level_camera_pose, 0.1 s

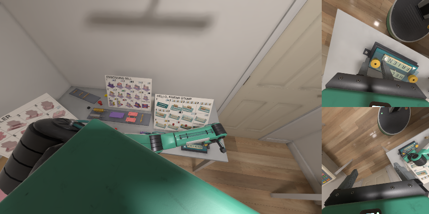R 527 332 36, 0 100 0, -88 0 48, 110. L 318 768 268, -1 100 0, -99 -1 -16, 35. Base. Head 29 52. Camera 826, 0 78 62, 100 0 0
R632583259500600500412500548110 L580692317499600500401499484035 B500500500 E500500

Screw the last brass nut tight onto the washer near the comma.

L580692317500600500401500484000
